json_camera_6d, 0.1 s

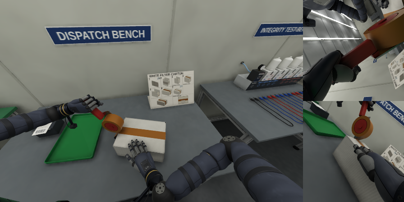R -66 317 524, -21 47 86, -48 -81 33, 30, tips 55 104 74, 27 144 97, 4 153 102, -18 145 98, -40 123 85. L -266 -11 530, 62 -55 56, -75 -20 63, 0, tips 35 -61 105, 20 -34 73, 6 -34 71, -9 -30 67, -20 -30 65. Base. Head 7 41. Camera 1415, 0 -75 -66
{"right": {"position": [-0.066, 0.317, 0.524], "rotation": [-0.852, 0.346, -0.394, -0.482, -0.814, 0.326], "gripper": 0.030, "thumb": [0.055, 0.104, 0.074], "index": [0.027, 0.144, 0.097], "middle": [0.004, 0.153, 0.102], "ring": [-0.018, 0.145, 0.098], "little": [-0.040, 0.123, 0.085]}, "left": {"position": [-0.266, -0.011, 0.530], "rotation": [0.236, 0.811, 0.536, -0.746, -0.201, 0.634], "gripper": 0.000, "thumb": [0.035, -0.061, 0.105], "index": [0.020, -0.034, 0.073], "middle": [0.006, -0.034, 0.071], "ring": [-0.009, -0.030, 0.067], "little": [-0.020, -0.030, 0.065]}, "base": [0.000, 0.000, 0.000], "head": [0.120, 0.719]}

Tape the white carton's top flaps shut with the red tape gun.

{"right": {"position": [-0.063, 0.326, 0.530], "rotation": [-0.850, 0.348, -0.396, -0.496, -0.783, 0.377], "gripper": 0.015, "thumb": [0.055, 0.104, 0.074], "index": [0.027, 0.139, 0.101], "middle": [0.006, 0.138, 0.117], "ring": [-0.017, 0.140, 0.103], "little": [-0.040, 0.123, 0.085]}, "left": {"position": [-0.272, -0.013, 0.531], "rotation": [0.272, 0.813, 0.515, -0.735, -0.170, 0.656], "gripper": 0.000, "thumb": [0.032, -0.070, 0.099], "index": [0.021, -0.045, 0.056], "middle": [0.004, -0.043, 0.057], "ring": [-0.012, -0.042, 0.049], "little": [-0.023, -0.041, 0.046]}, "base": [0.000, 0.000, 0.000], "head": [0.120, 0.719]}
